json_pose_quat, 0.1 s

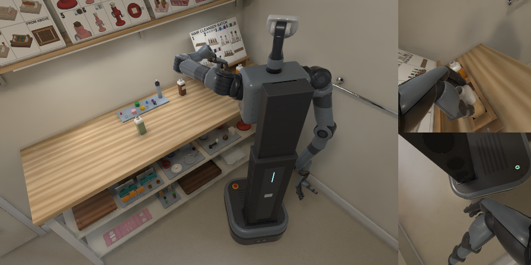R -119 -299 467, -80 -39 -46, 23 52 -82, 96, tips 17 -13 122, 29 106 123, 6 107 125, -18 107 121. L 614 134 993, -14 -8 -99, -47 88 -1, 40, tips 17 -18 124, 26 -74 125, 6 -74 124, -14 -43 56. Base. Camera -859 382 1896, 71 -2 -70, -10 -99 -8
{"right": {"position": [-0.119, -0.299, 0.467], "rotation": [0.353, -0.308, -0.798, 0.378], "gripper": 0.096, "thumb": [0.017, -0.013, 0.122], "index": [0.029, 0.106, 0.123], "middle": [0.006, 0.107, 0.125], "ring": [-0.018, 0.107, 0.121]}, "left": {"position": [0.614, 0.134, 0.993], "rotation": [0.079, 0.240, -0.967, 0.024], "gripper": 0.040, "thumb": [0.017, -0.018, 0.124], "index": [0.026, -0.074, 0.125], "middle": [0.006, -0.074, 0.124], "ring": [-0.014, -0.043, 0.056]}, "base": [0.000, 0.000, 0.000]}

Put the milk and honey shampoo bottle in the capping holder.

{"left": {"position": [0.614, 0.134, 0.979], "gripper": 0.025, "thumb": [0.019, -0.045, 0.117], "index": [0.025, -0.060, 0.122], "middle": [0.006, -0.060, 0.120], "ring": [-0.013, -0.043, 0.056]}}
